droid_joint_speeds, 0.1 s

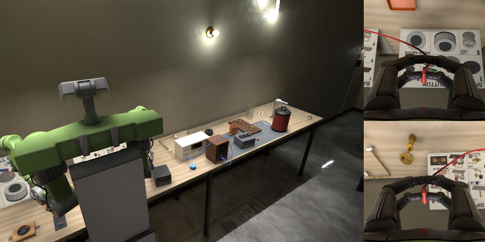R joints 24 -5 61 86 119 162 1, 518 -347 264, 43 0 -90, 0 100 0, 0, tips 18 -4 131, 18 6 131, -18 10 129, -18 -11 129. L joints 23 -15 80 69 66 -143 -51, 528 340 266, 42 0 -91, 0 100 0, 0, tips 18 6 129, 18 -4 129, -18 -11 129, -18 10 129. Torso joints 744. Base. Camera -823 112 1085, 76 -47 -45, -53 -85 -1

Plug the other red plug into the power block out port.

[0.00, 0.00, 0.00, 0.00, 0.00, 0.00, 0.00, 1.00, 0.000, 0.000, 0.000, 0.000, 0.000, 0.000, 0.000, 0.000, 0.000, 0.000, 0.000, 0.000, 0.00, 0.00, 0.00, 0.00, 0.00, 0.00, 0.00, 1.00, 0.000, 0.000, 0.000, 0.000, 0.000, 0.000, 0.000, 0.000, 0.000, 0.000, 0.000, 0.000, 0.000, -0.003, -0.004, 0.00]
